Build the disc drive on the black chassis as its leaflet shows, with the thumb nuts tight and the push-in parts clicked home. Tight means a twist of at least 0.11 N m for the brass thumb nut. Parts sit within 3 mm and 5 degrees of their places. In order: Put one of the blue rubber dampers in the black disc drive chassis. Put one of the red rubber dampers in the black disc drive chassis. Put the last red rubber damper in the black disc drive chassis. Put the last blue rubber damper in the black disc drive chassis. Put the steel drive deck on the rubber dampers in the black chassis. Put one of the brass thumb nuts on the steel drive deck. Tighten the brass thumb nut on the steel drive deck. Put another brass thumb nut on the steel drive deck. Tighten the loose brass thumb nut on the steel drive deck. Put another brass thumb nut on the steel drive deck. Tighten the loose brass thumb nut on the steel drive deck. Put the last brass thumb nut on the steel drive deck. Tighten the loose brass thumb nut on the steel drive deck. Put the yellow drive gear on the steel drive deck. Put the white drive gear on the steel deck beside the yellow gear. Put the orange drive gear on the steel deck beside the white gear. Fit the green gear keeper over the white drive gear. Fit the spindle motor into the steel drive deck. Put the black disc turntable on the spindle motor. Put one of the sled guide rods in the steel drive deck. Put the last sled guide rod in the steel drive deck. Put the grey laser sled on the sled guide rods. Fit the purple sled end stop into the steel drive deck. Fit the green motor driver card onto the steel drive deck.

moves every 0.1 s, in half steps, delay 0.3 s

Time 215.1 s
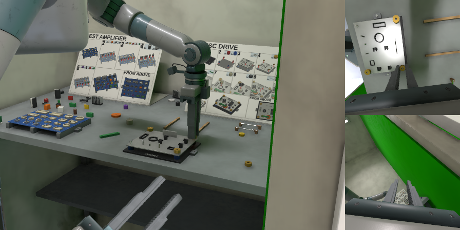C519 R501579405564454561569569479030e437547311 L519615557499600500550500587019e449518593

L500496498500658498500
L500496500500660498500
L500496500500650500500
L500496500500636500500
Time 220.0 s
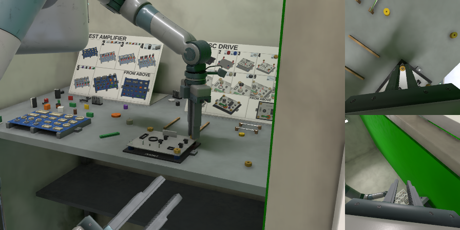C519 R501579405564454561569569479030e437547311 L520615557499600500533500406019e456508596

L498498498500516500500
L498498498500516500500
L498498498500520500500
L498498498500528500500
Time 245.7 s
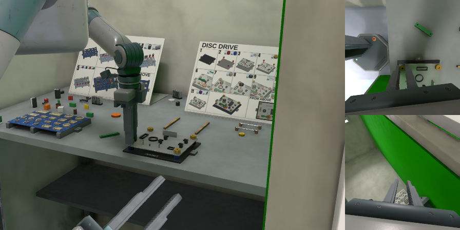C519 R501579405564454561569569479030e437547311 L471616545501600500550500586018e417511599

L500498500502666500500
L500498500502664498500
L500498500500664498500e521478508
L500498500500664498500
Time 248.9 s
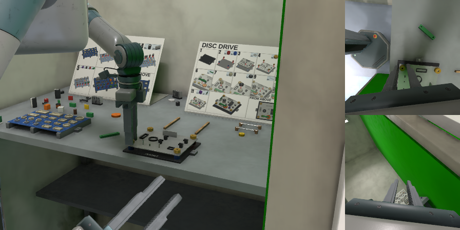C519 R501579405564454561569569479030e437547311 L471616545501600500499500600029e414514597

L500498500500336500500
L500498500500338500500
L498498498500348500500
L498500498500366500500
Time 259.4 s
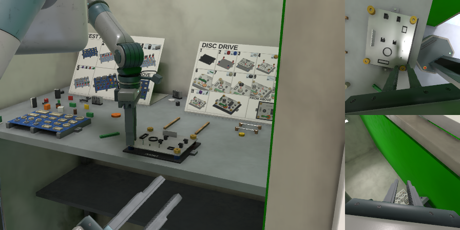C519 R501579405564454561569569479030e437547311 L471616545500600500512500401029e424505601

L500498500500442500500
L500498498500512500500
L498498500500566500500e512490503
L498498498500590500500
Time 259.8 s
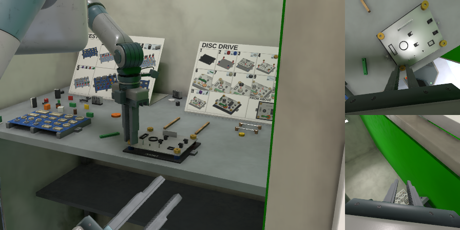C519 R501579405564454561569569479030e437547311 L471616545500600500573500431019e422507600

L498498498500598500500
L498498498500600500500
L500498500500600500500
L500498500500600498500
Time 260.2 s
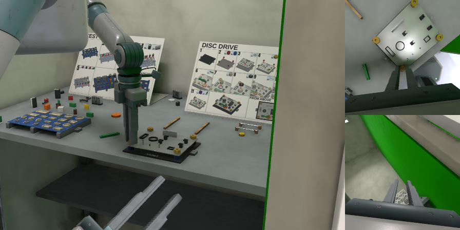C519 R501579405564454561569569479030e437547311 L471616545500600500541500409019e423506601

L500498500500598498500
L498498500500596500500
L498498500502588500500
L498498500502572500500
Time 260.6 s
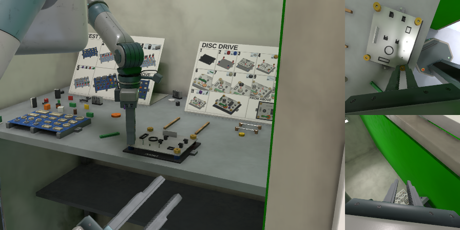C519 R501579405564454561569569479030e437547311 L471616545500600499495500400018e425505601

L500498500502548500500e514494501
L500498498500526500500
hold
hold
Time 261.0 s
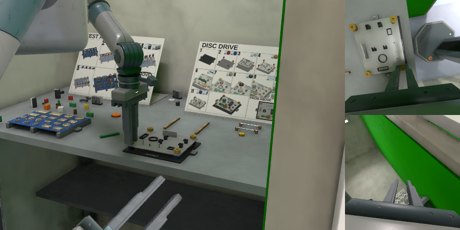C519 R501579405564454561569569479030e437547311 L471616545500600500449500414019e427503602

hold
hold
L500498500500500500514
L500498500500500500510
hold
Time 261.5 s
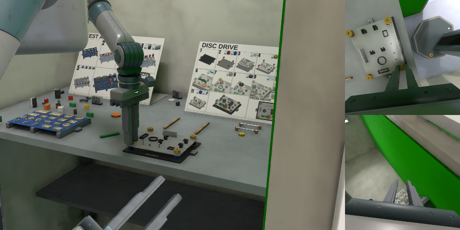C519 R501579405564454561569569479030e437547311 L471616545500600500445500416019e428503602

L498500498
hold
hold
hold
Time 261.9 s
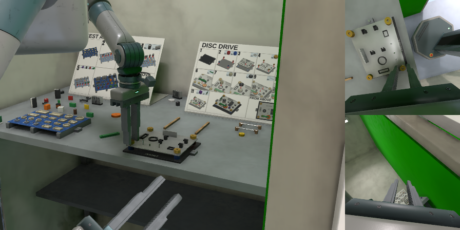C519 R501579405564454561569569479030e437547311 L471616545500600500445500416029e428503602

L498498498500472500500
L498498498500440500500
L498498500500408500500
L498498500500390500500
L500498500500388500500
L498498500500398500500
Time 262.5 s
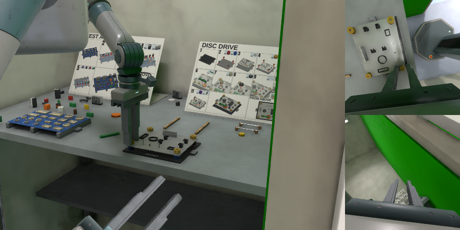C519 R501579405564454561569569479030e437547311 L471616545500600500460500408029e427504602

L498498498500428500500
hold
hold
hold
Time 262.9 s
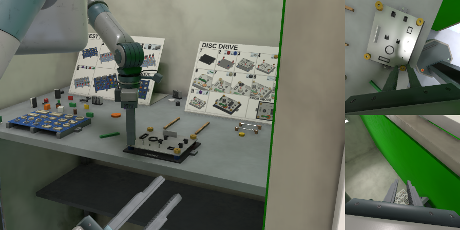C519 R501579405564454561569569479030e437547311 L471616545500600500517500402029e424505601

hold
hold
L500500500500500500471
hold
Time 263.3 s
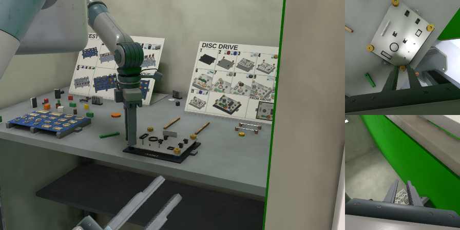C519 R501579405564454561569569479030e437547311 L471616545500600500529500404029e424505601

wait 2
L500500500500506500500
L500500500500520498500
L500500500500532498500
L500500500502542498500
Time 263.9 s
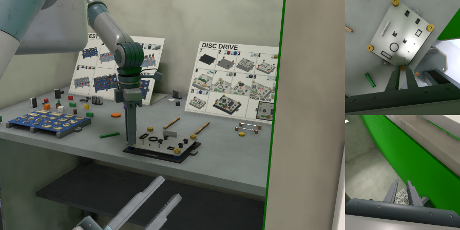C519 R501579405564454561569569479030e437547311 L471616545500600499529499404019e424505601

L498498498502540500500
L498498498502532500500
L498498500500522500500
L498498500500518500500
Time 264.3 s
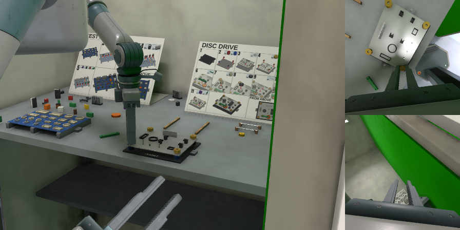C519 R501579405564454561569569479030e437547311 L471616545501600500513500401019e424505601

L498498500500516500500
L498498500500514500500
L500498500500520500500e510494501
L500498500500528500500
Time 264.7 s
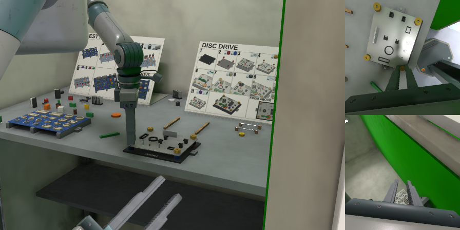C519 R501579405564454561569569479030e437547311 L471616545501600500499500400018e424505601

L500498500500536500500
L498498500500542500500
L498498500502540500500
L498498500500490500500
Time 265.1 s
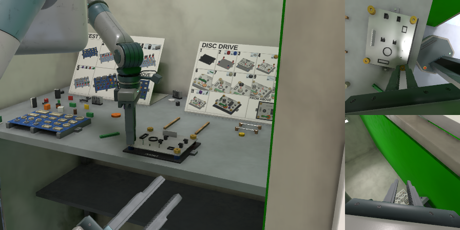C519 R501579405564454561569569479030e437547311 L471616545501600500490500401018e425504601

hold
hold
hold
hold
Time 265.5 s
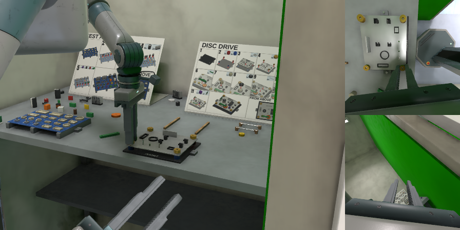C519 R501579405564454561569569479030e437547311 L471616545500600500476500403018e426504602

L500498498500498500514
L500498498500500500511
hold
hold
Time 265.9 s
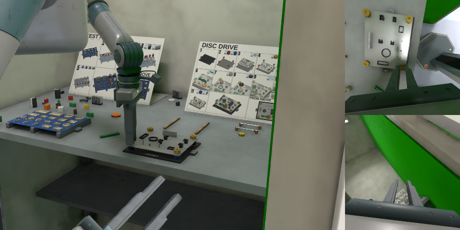C519 R501579405564454561569569479030e437547311 L471616545500600499484499401020e425504602

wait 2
L500492498
L500484500
L500470500500498500500
L504458500500496500500
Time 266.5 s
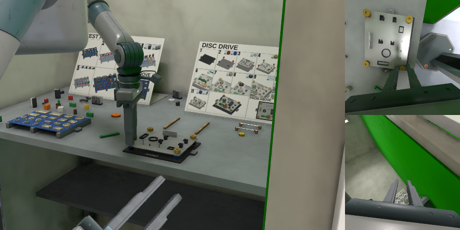C519 R501579405564454561569569479030e437547311 L471615545500600499484499401029e425504602

L516452505500488500500
L535450511500476500500
L564458524502458500500
L593470534500440500500
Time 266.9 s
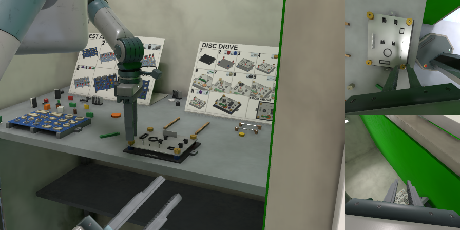C519 R501579405564454561569569479030e437547311 L471611545500600499485499401029e424502602

L620482545500424500500
L636490552500414500500
L648494555500408500500
L650496556500404500500e590516486
